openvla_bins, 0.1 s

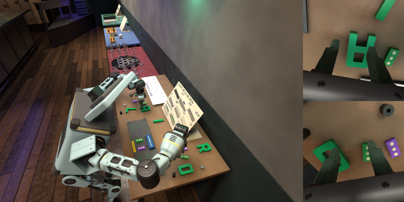R 170 332 1066, 1 79 61, 4 -61 79, 46. L -92 33 1462, 1 79 62, -22 -60 77, 46. Base. Camera 1018, -2 -78 -62

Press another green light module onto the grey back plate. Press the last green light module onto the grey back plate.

138 128 131 128 131 130 106 128 117 142 128 128 128 106 128 128 128
